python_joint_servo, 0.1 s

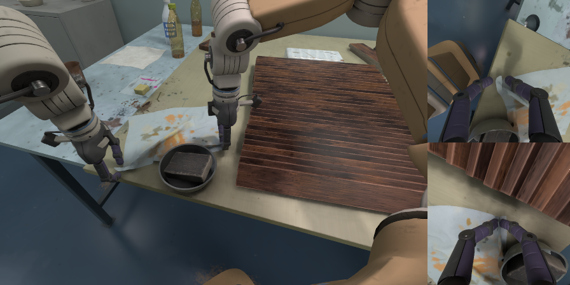R joints 129 25 -125 100 -65 26 1, 429 -242 796, 0 0 -100, -94 34 0, 0, tips 0 -6 146, 0 7 146. L joints 119 -7 -112 68 -68 24 -34, 478 29 798, 13 -7 -99, 92 -37 15, 21, tips 0 19 146, 0 -18 146. Torso joints 309. Camera 118 -40 1178, 61 -34 -72, -48 -88 0
right.servo_j([2.260, 0.438, -2.184, 1.747, -1.140, 0.454, 0.024])
right.gripper.move(0.000)
right.move_thumb(0.000, -0.006, 0.146)
right.move_index(0.000, 0.007, 0.146)
left.servo_j([2.080, -0.126, -1.963, 1.195, -1.189, 0.419, -0.591])
left.gripper.move(0.021)
left.move_thumb(0.000, 0.019, 0.146)
left.move_index(0.000, -0.018, 0.146)
torso.move(0.309)

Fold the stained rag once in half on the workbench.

right.servo_j([2.256, 0.437, -2.186, 1.746, -1.138, 0.453, 0.023])
right.move_thumb(0.000, 0.027, 0.122)
right.move_index(0.000, -0.039, 0.109)
left.servo_j([2.078, -0.124, -1.962, 1.198, -1.186, 0.412, -0.588])
left.gripper.move(0.000)
left.move_thumb(0.000, 0.005, 0.140)
left.move_index(0.000, 0.002, 0.137)
